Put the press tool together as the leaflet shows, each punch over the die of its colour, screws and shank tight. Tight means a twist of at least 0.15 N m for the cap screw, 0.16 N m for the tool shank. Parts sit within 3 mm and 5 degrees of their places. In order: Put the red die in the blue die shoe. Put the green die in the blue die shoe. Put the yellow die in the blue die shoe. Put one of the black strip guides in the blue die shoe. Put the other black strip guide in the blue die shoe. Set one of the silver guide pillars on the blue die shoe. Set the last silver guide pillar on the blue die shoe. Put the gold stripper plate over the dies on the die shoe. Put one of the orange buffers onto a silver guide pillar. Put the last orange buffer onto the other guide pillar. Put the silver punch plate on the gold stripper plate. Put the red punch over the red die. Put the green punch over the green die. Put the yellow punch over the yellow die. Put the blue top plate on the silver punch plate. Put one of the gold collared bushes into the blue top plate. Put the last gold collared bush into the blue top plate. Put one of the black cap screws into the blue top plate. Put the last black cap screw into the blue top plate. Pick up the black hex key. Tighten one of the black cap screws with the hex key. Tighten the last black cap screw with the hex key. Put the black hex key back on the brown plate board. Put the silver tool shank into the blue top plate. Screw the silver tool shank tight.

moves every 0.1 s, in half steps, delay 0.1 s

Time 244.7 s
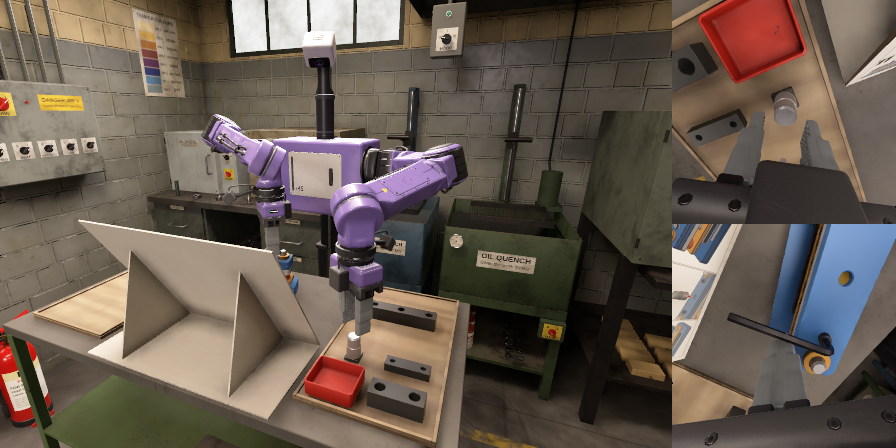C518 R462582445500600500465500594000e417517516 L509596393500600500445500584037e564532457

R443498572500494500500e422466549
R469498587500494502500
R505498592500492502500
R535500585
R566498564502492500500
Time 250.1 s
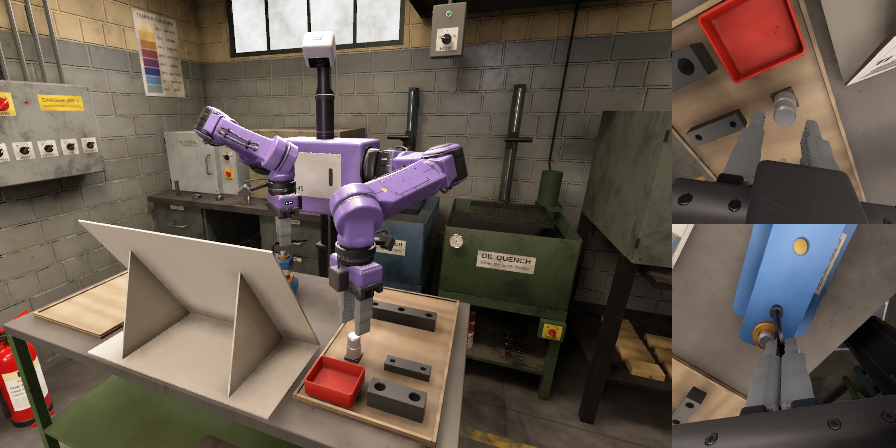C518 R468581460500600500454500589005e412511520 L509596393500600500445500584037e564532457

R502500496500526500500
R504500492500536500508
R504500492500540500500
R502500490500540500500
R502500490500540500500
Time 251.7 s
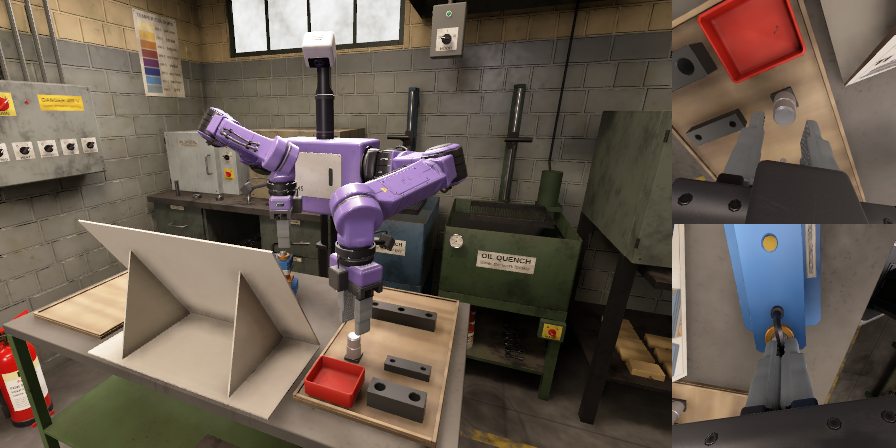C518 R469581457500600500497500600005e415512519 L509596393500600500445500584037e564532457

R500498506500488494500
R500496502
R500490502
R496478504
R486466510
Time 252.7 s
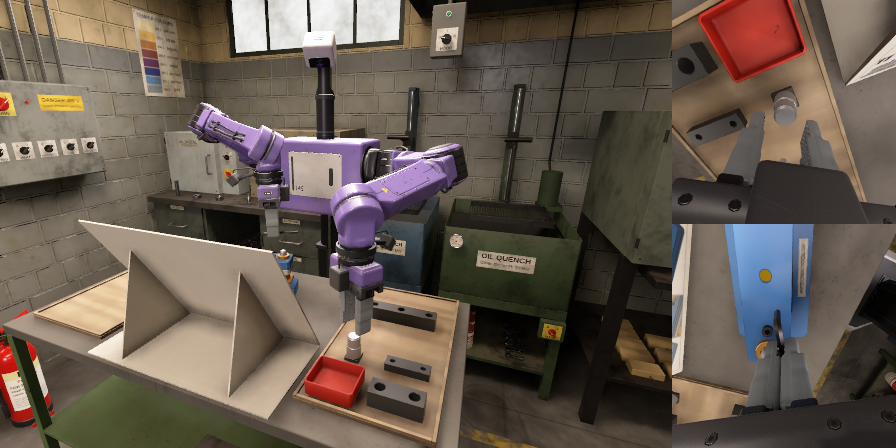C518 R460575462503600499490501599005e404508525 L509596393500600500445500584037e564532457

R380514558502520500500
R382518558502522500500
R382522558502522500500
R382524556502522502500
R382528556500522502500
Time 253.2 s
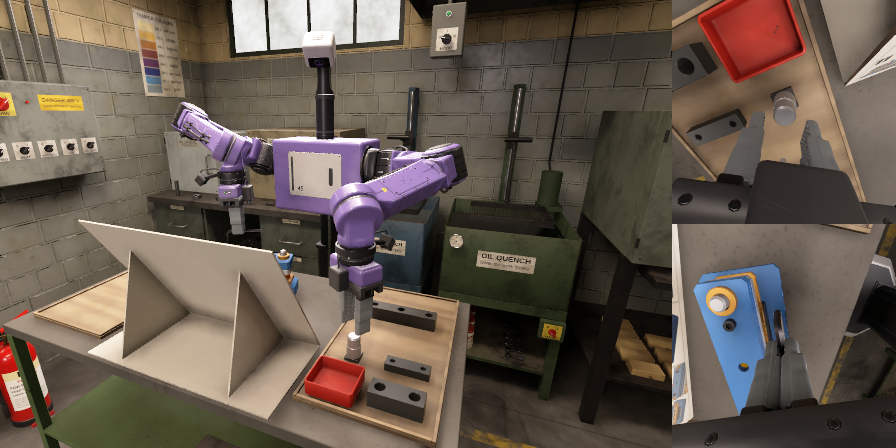C518 R435578474503600500504500600005e385508542 L509596394500600500445500584037e564532457

R382530556500522502500
R384534556500522500500
R384536556502522500500
R384542556502522502500
R386546554502520502500
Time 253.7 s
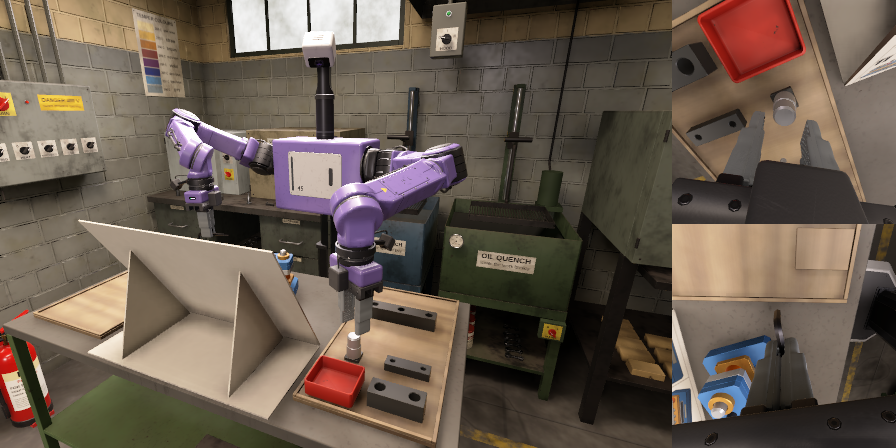C518 R410585486504600499520501598005e372512560 L509596394500600500445500584037e564532457

R390552552502520502500
R400558549502514500500
R413562541500510502500
R437560530
R461552519500502502500
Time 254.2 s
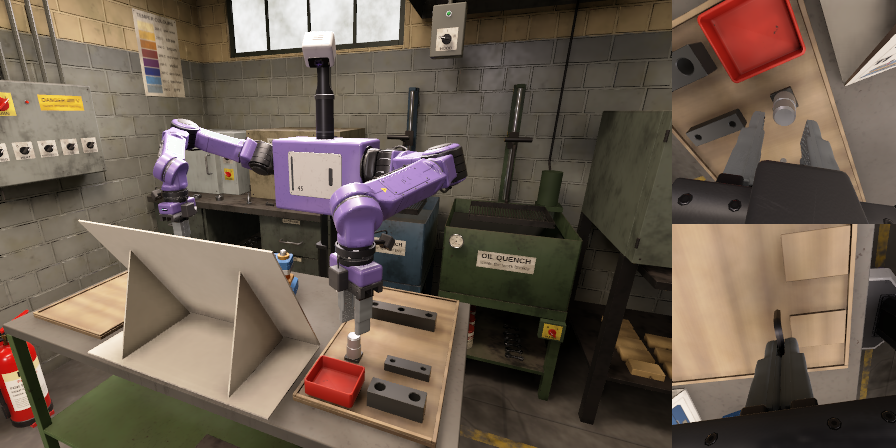C518 R387596496503600499532500595005e366520576 L509596394500600500445500584037e564532457

R484532507
hold
R500504500
hold
hold
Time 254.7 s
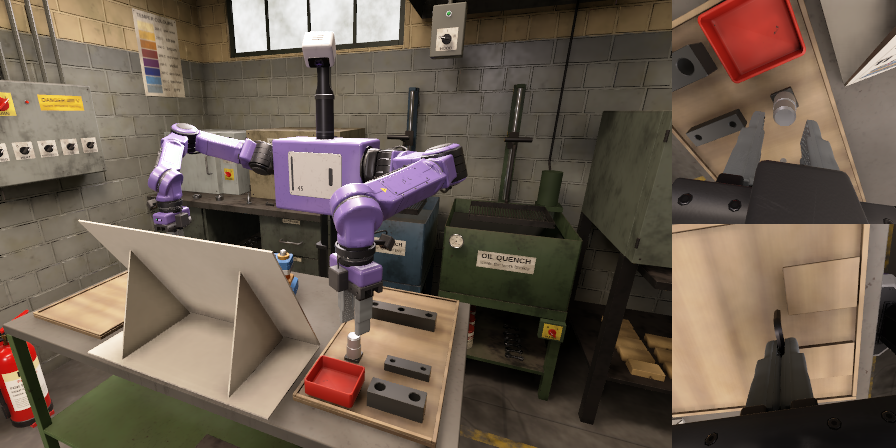C518 R383602498502600499533500594005e365523578 L509596393500600500445500584037e564532457

R500506500500500500509
R502512500
R502518502
R502516504
R504512510
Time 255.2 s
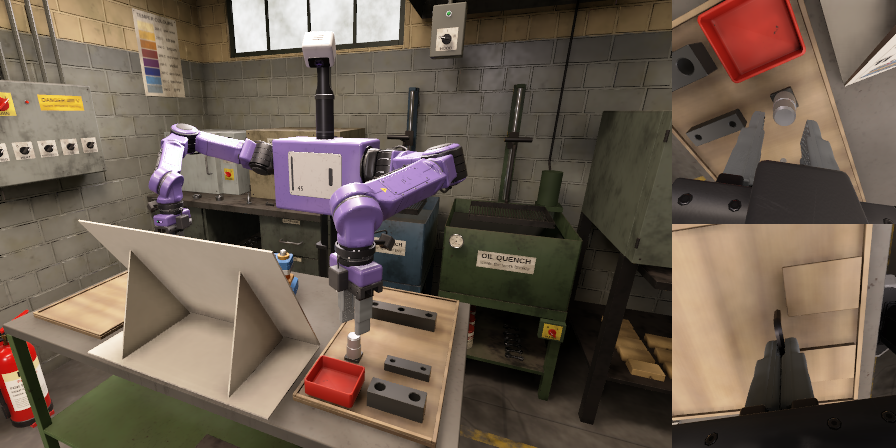C518 R383604498502600499533500595006e365524577 L509596393500600500445500584037e564532457

R505506518
R509506526
R511506532
R515512539502500500509
R513518540
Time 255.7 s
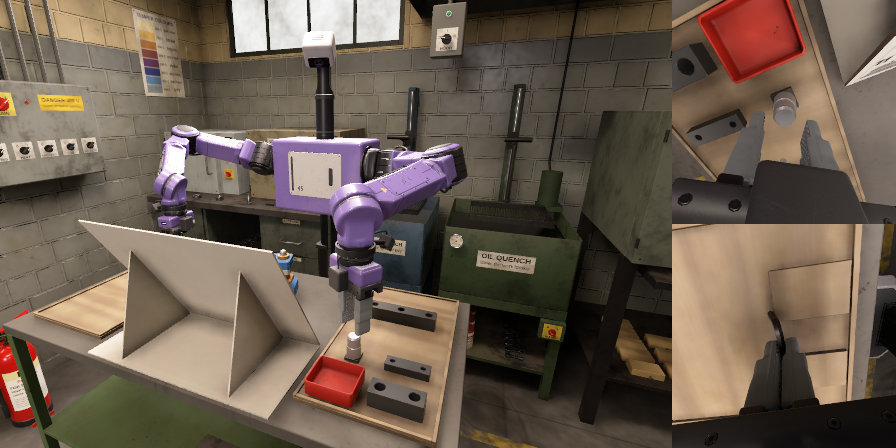C518 R384606502502600498532501595007e364525581 L509596393500600500445500584037e564532457

R513520538
R511522536
R511520530
R509516524
R507512518
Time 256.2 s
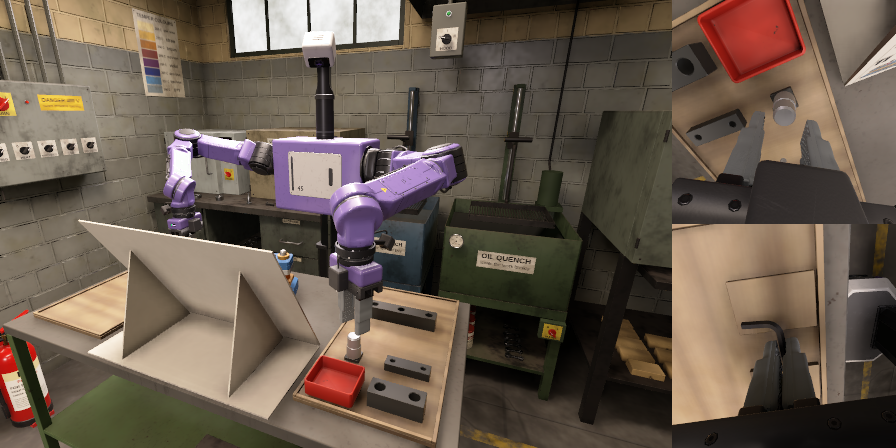C518 R387610510502600499533500595007e364529587 L509596394500600500445500584037e564532457

R504508512500500500509
hold
hold
hold
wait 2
R500502500500500500510 L500510500
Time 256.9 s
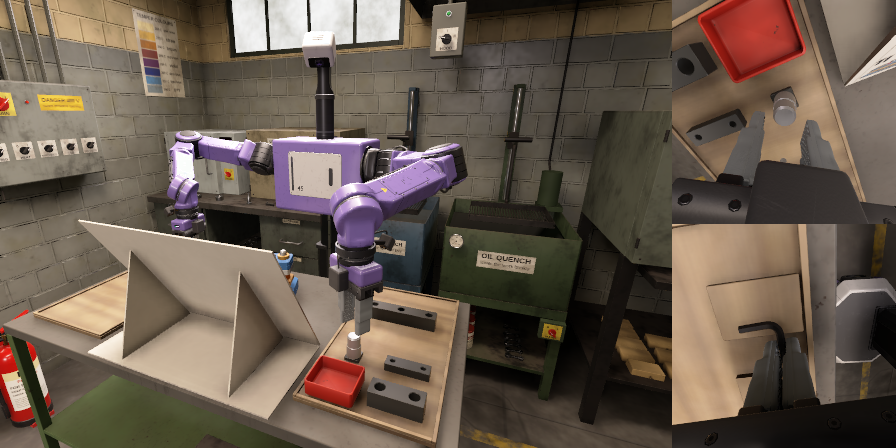C518 R388612512502600499533500595007e364530589 L509596394500600500445500584037e564532457

R500500500500500500507 L498524500
R500484500 L498540500
R498464502 L500546500
R494436510 L500542500
R485416521502500502500 L502532502
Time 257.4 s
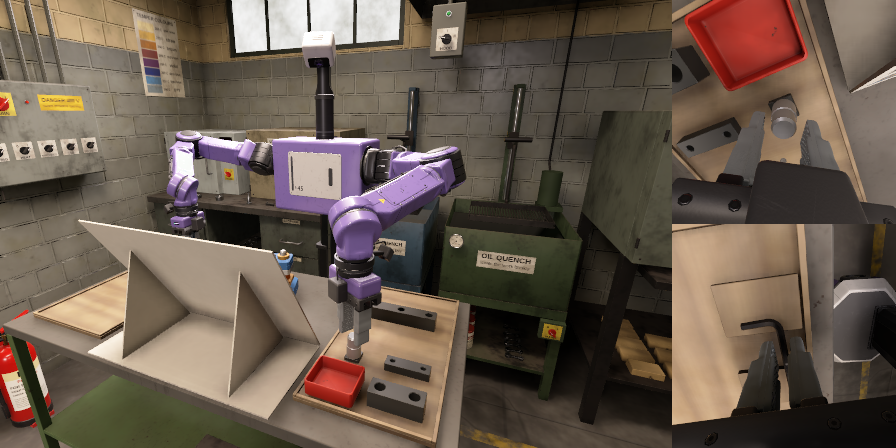C518 R387609513502600499533500595014e364530590 L509603393500600500445500584037e563533456

R477408537 L500516502
R470416547502500504500 L500506502498500500463
R472448547
R477480539
R485500523
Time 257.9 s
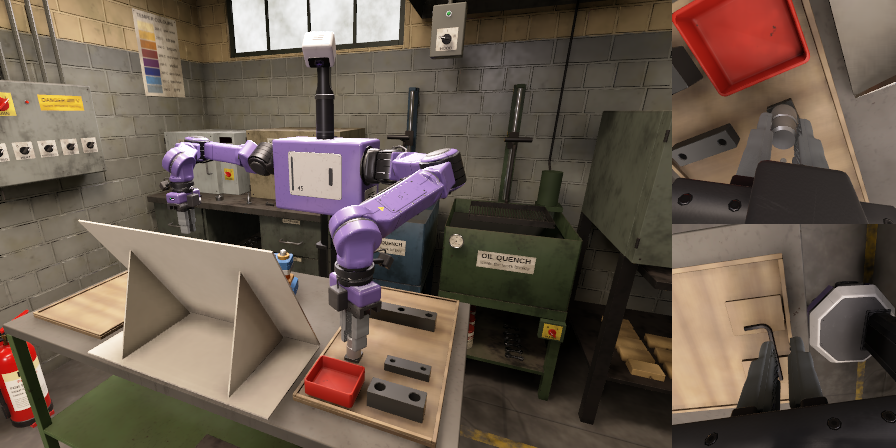C518 R382592520500600499532501595014e366535602 L509606394500600500445500584024e563535456

R492504512
hold
hold
hold
L500480500
L496460504
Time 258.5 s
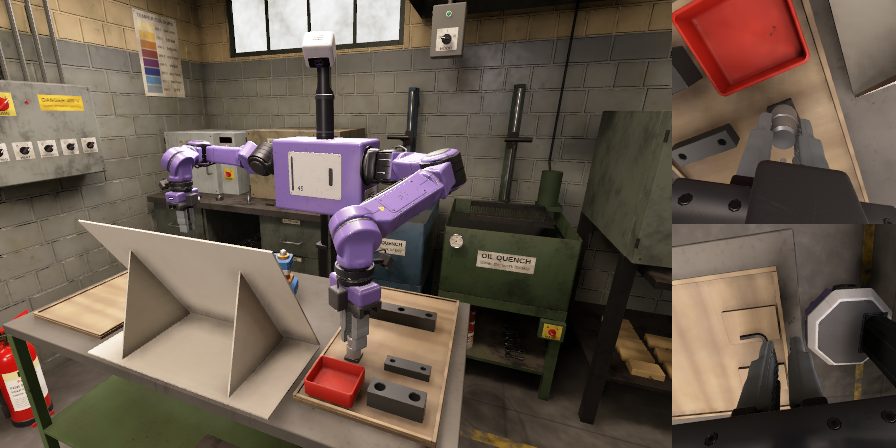C518 R381593523500600500532500595014e366539605 L509606394500600500445500584024e563535456

L479440521500498500500
L458432543500492500500e504472506
L442436560500480500500
L436446568500466500500
L438458564502456500500
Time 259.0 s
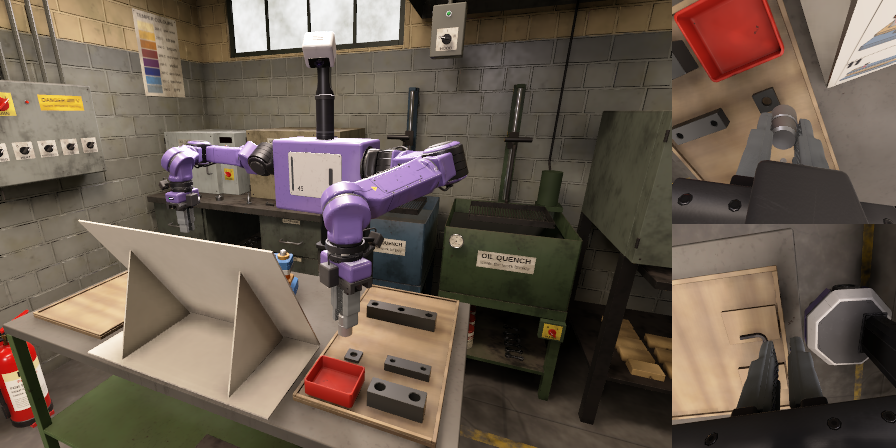C518 R381593522500600500532500595014e366539605 L504595399500600499441501581024e564530457

L442466560502452500500
L446470556502452500500
L446474556500452500500e482472503
L446474556500452500500
L446474556500452502500
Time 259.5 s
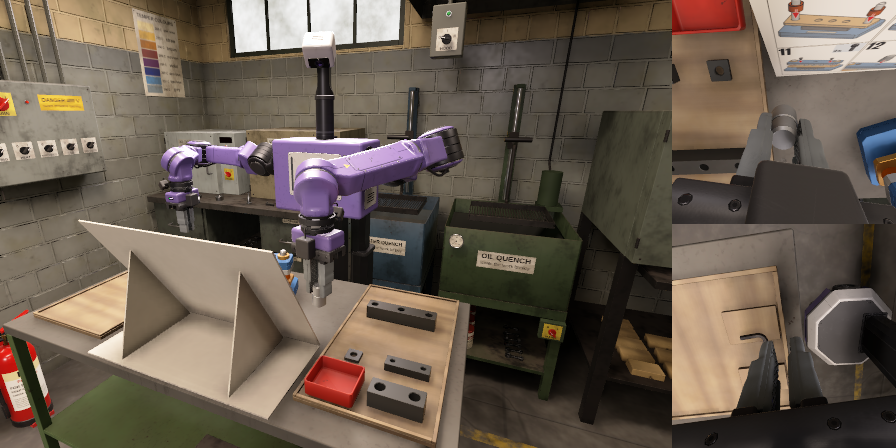C518 R381593522500600500532500595014e366539605 L491588412501600500418501557024e560522458

L446476556500452502500
L446476556500452500500
L446476556502452500500
L446476556500452500500e464468509
L446478556500452500500e466470511
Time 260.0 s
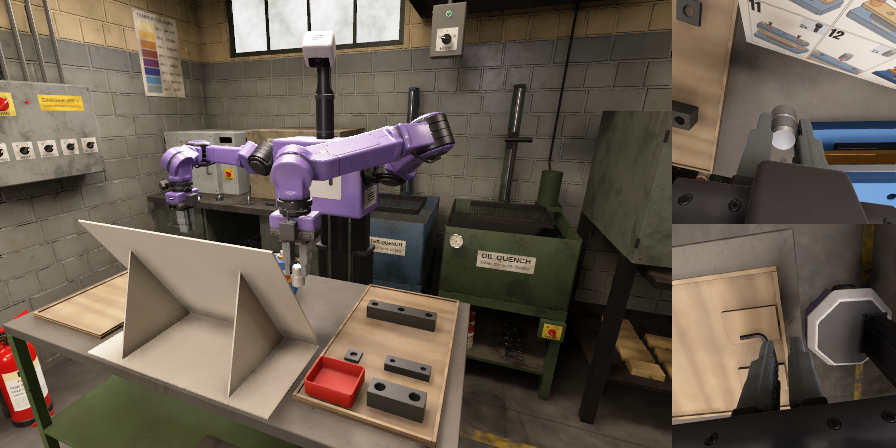C518 R381593522500600500532500595014e366539605 L479583424500600500403500525024e554515460

L446480556500452500500e464470513
L446480556500452500500e461466517
L446482556500452500500
L446482558500452500500
L446484558500452502500
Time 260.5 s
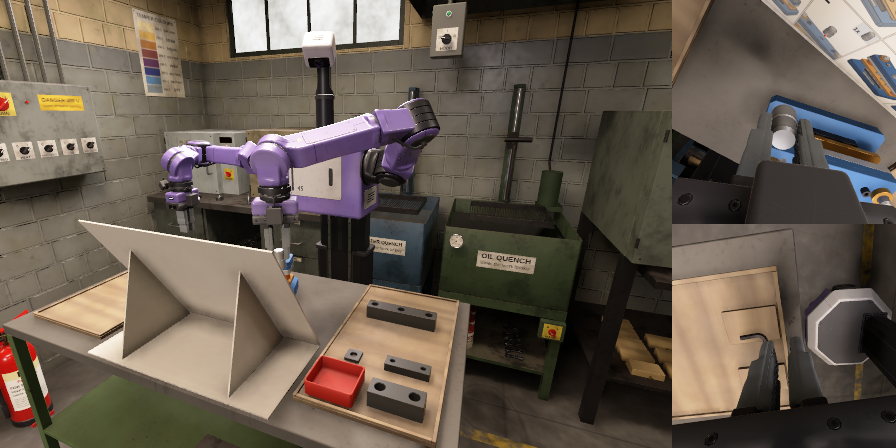C518 R381593522500600500532500595014e366539605 L468579436501600500401501489024e546508462

L444486558500452502500e453470522
L442486560500454502500e449472524
L434490568500460500500e441476526
L429494574500468500500e435480528
L438504566500480500500
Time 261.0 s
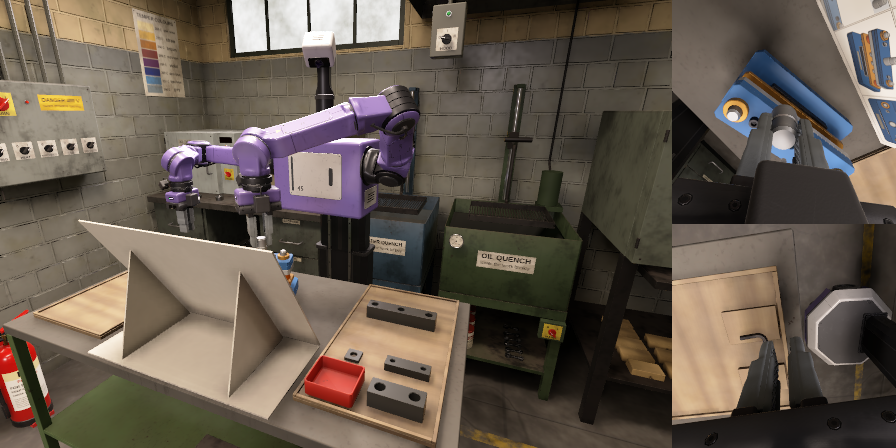C518 R381593522500600500532500595014e366539605 L455576448500600500410500456024e535501468

L454512548
L477512525
L492508510
hold
hold
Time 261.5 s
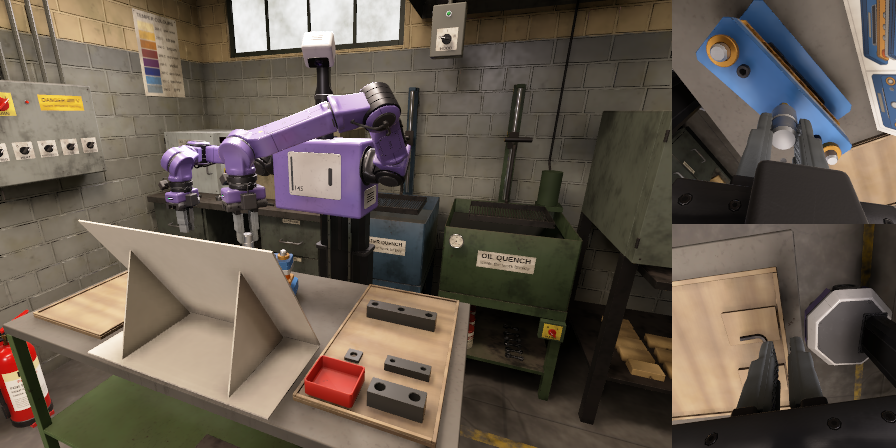C518 R381593523500600500532500595014e366539605 L446578458500600500415500448024e526500471

hold
L500506500
L500514500
L500520500
L500516500
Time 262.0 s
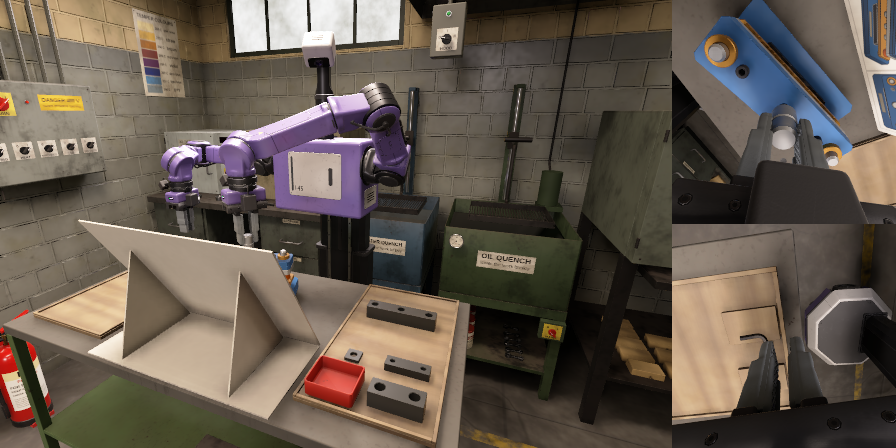C518 R381593523500600500532500595014e366539605 L446579458500600500415500448024e526500471

hold
L500502500
hold
hold
L500500500500544500500e509518484
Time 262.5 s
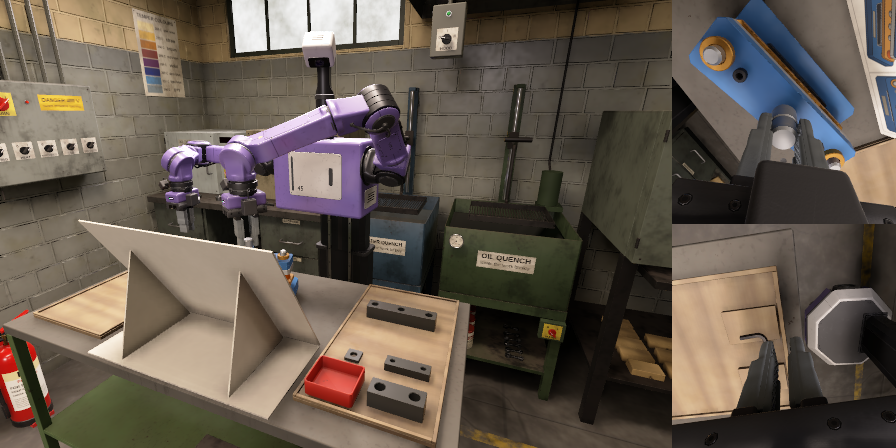C518 R381593523500600500532500595014e366539605 L446581458500600500415500448024e525501470

L500500500500586500500
L500500500500622500500e517546465
L500500500502630500500
L500500500500632500500e513550466
L500500500500632500500
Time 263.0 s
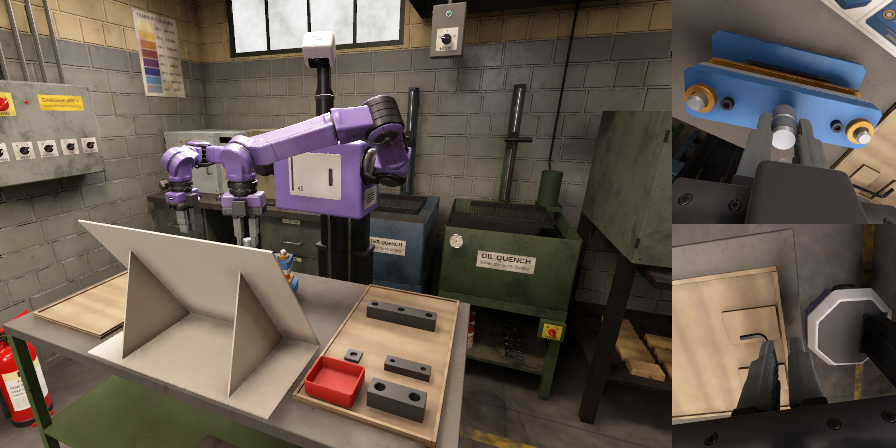C518 R381593522500600500532500595014e366539605 L446581458500600500401500514024e527507466

L500500500500632500500e511550472
L500500500502632500500
L500500500500632500500e505550478
L500500500500632500500
L500500500500632500500e505550482
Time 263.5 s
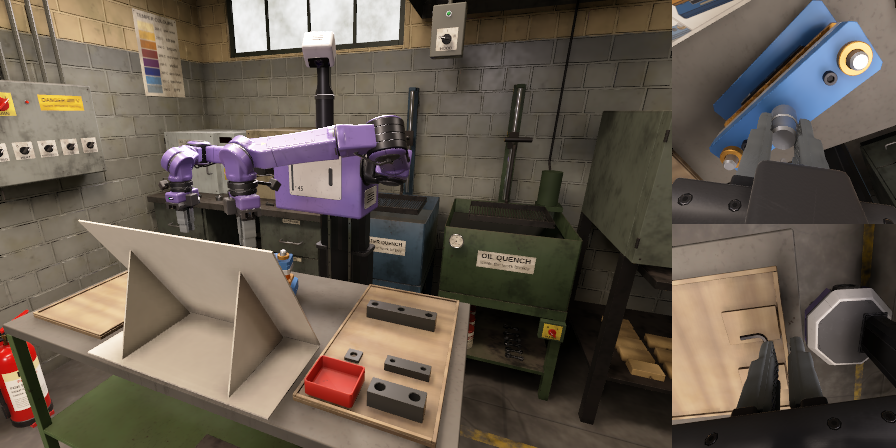C518 R381593522500600500532500595014e366539605 L446581458500600500456500590024e530517460

L500500500500632500500
L500500500500632500500e498550486
L500500500500632500500
L500500500500632500500e496550490
L500500500500632500500
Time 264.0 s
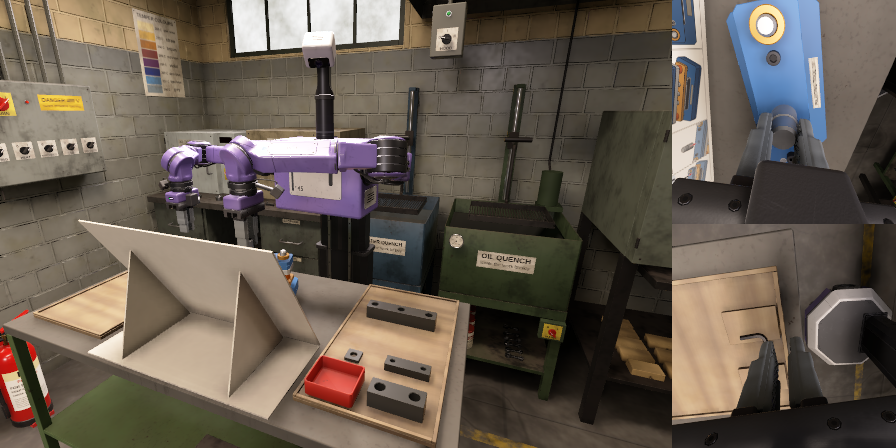C518 R381593522500600500532500595014e366539605 L446581458500600500550500587024e530527457

L500500500500632500500e498554492
L500500500500632500500
L500500500500632500500e496554496
L500500500500632500500
L500500500500632500500e492548500
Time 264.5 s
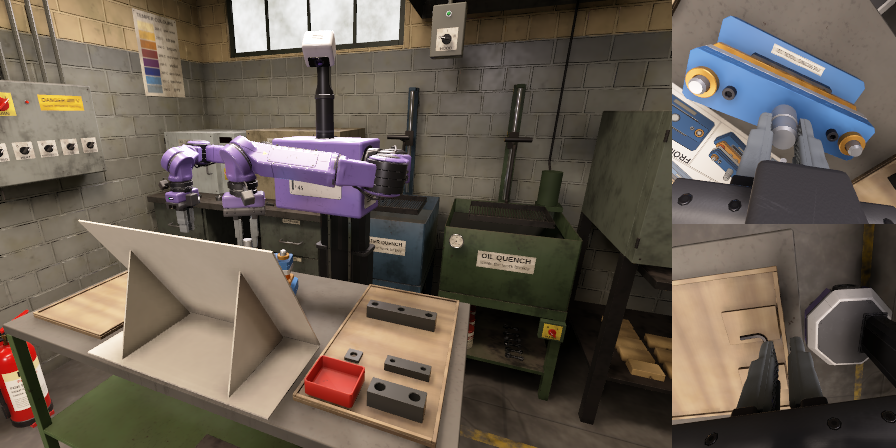C518 R381593523500600500532500595014e366539605 L446581458500600500600500507024e529537455

L500500500500632500500
L500500500500632500500e490548504
L500500500500632500500
L500500500500632500500e488552508
L500500500500632500500e492534506
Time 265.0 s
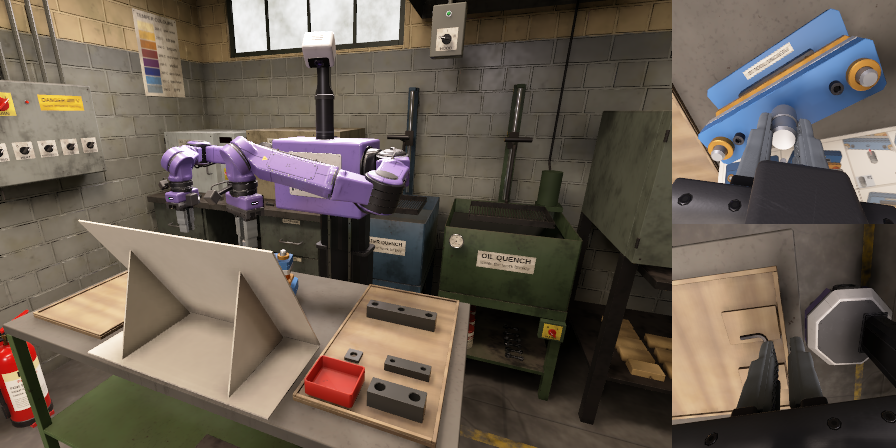C518 R381593522500600500532500595014e366539605 L446581458500600500562500421024e527547456

L500500500500632500500e494520504
L500500500500624500500
L500500500500588500500
L500500500500548500500
hold
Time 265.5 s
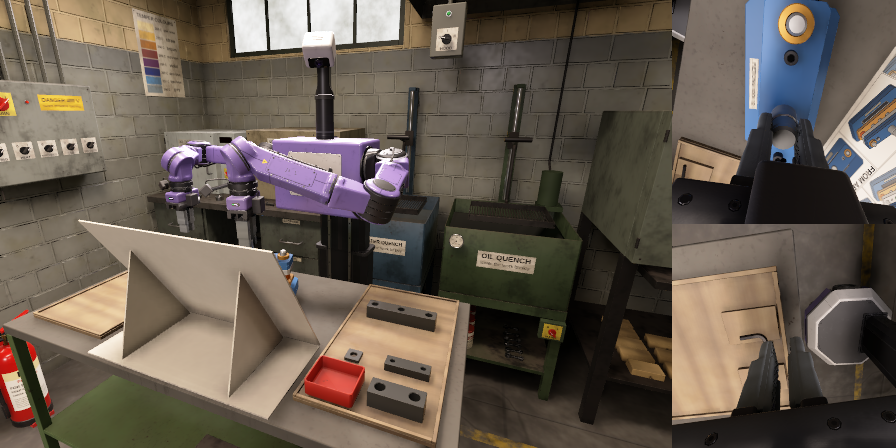C518 R381593523500600500532500595014e366539605 L446581458500600500482500402024e526553457

hold
hold
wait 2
L500502500500498500510
L500502500500500500509
hold
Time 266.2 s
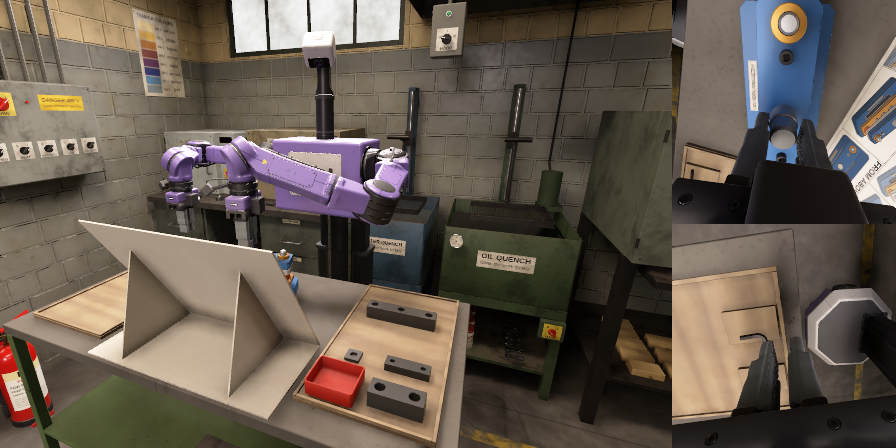C518 R381593523500600500532500595014e366539605 L446581458500600500479500402034e526553457

L500500500500500500500
L500498500500474500500
L500498502500430500500
L502500500500390500500
L502500500500368500500e512450492
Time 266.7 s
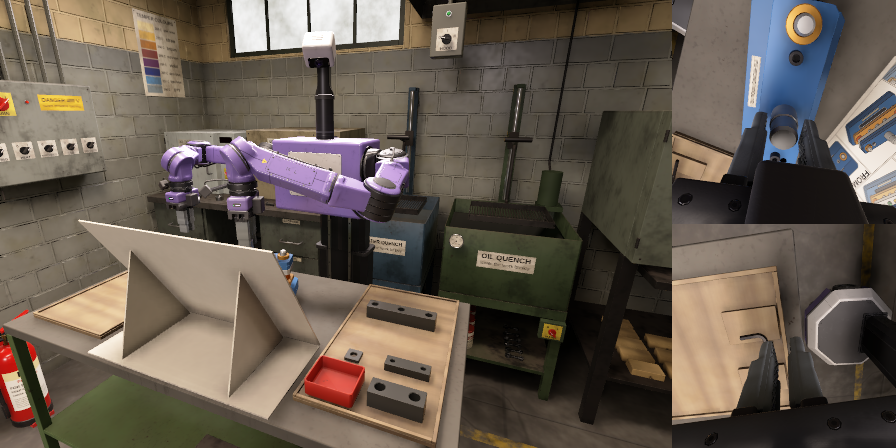C518 R381593523500600500532500595014e366539605 L446581458500600500500500400033e526551456

L502500498500362500500
L500498500500360500500e512456496
Re500498500 L500498500500360500500
L500498500500360500500
L500500500500362500500
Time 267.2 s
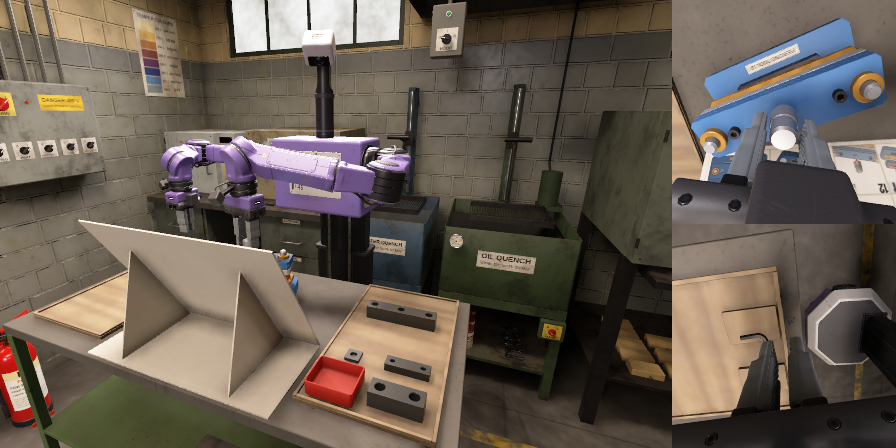C518 R381593523500600500532500595014e366538605 L446581458500600500585500448033e529541455

L500498500500360500500e508446504
L500498500500360500500
L500500500500360500500e504452508
L500498500500362500500e504454508
L500500500500362500500
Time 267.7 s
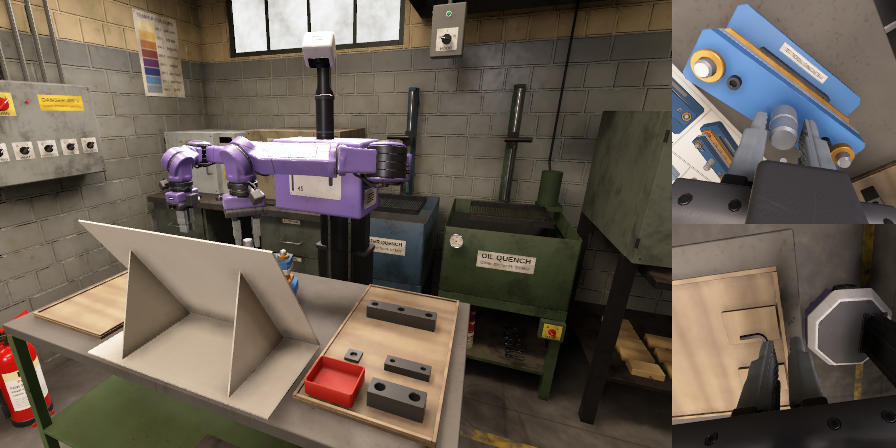C518 R381593523500600500532500595014e366539605 L446581458500600500588500547033e530530456

L500498500500362500500e500454512
L502500500500360500500
L502498500500360500500e497454516
L502498500500360500500
L500498500500360500500e493452522
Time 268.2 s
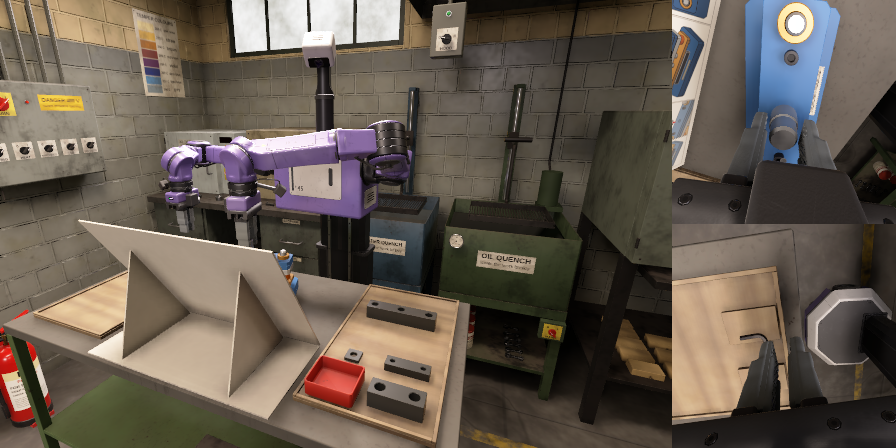C518 R381593523500600500532500595014e366539605 L446581458500600500505500600033e530519459

L500500500500360500500
L500500500500360500500e489452526
L500500500500360500500
L500500500500362500500e487454530
L500498500500362500500
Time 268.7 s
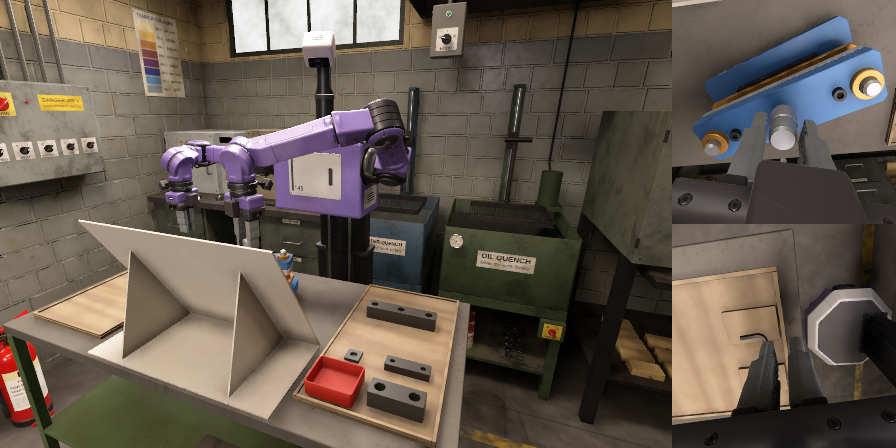C518 R381593523500600500532500595014e366539605 L446582458500600500417500555033e528509464

L500498500500362500500e485456535
L500498500500360500500
L502500500500360500500e481458541
L502500500500360500500
L500500500500386500500e483468537
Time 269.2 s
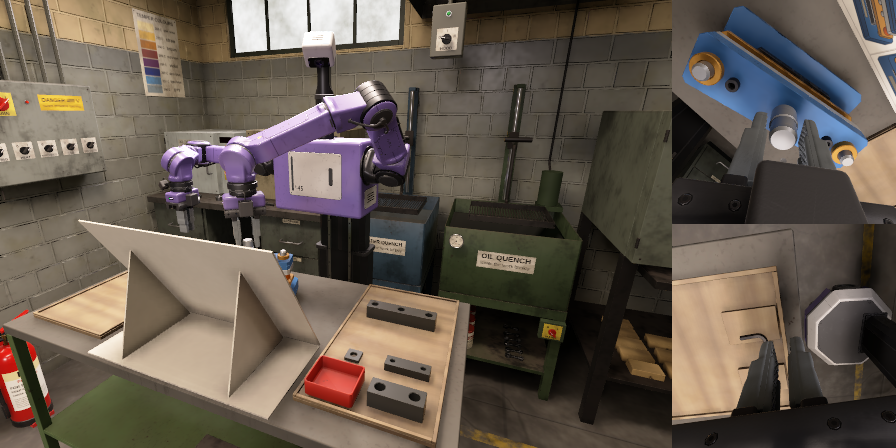C518 R381593523500600500532500595014e366539605 L446582458500600500410501457033e524499473

L500498500500430500500
hold
hold
hold
L500500500498500500500
L500500500
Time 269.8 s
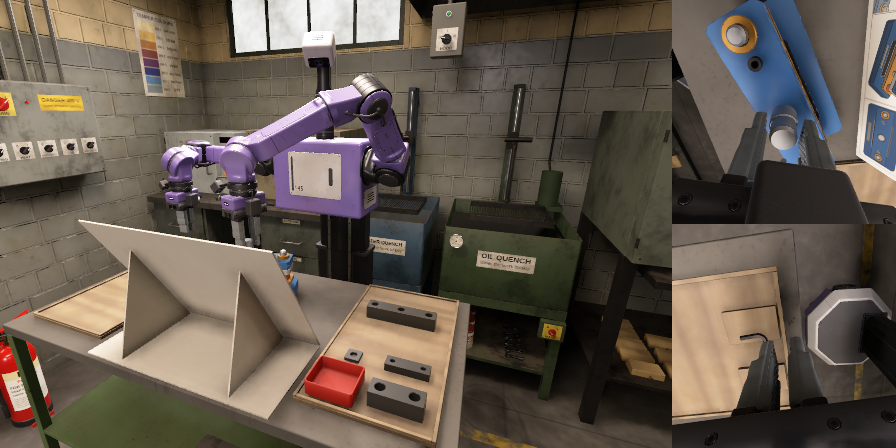C518 R381593522500600500532500595014e366539605 L446581458500600501435501424033e521494477

hold
hold
L502500500500500500467
hold
hold
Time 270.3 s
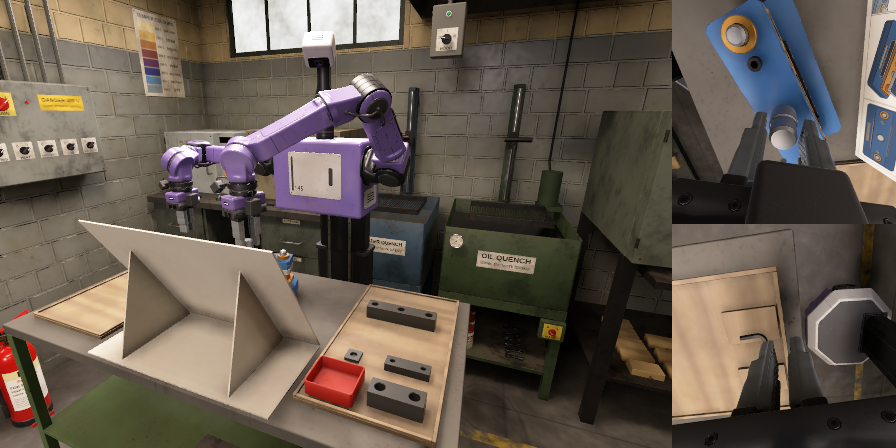C518 R381593523500600500532500595014e366539605 L446581458500600500435500424028e521494478

L500500500
L500500500500524500500
L500500500502568500500e515522473
L500500500502610500500
L500500500502634500500e528544451
